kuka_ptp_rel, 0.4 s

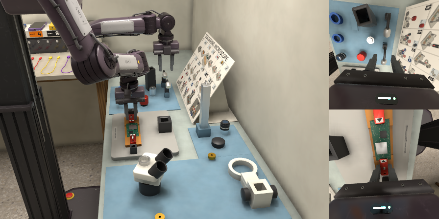R joints 20 4 -73 71 -51 -64 30, 261 72 44, 0 0 -100, -100 -1 0, 22. L joints -2 -1 13 95 -4 -92 -99, 431 306 149, 0 0 -100, 100 1 0, 40. Torso joints 888. Base. Camera 269 -968 655, 10 86 -49, 99 -12 -1

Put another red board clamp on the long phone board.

R: PTP_REL {A1 -0.05, A2 -0.16, A3 -0.35, A4 -0.16, A5 0.40, A6 0.04, A7 -0.03}
R: GRIP(8.6)
L: PTP_REL {A1 -0.06, A2 -0.02, A3 0.02, A4 0.09, A5 -0.01, A6 0.00, A7 -0.01}
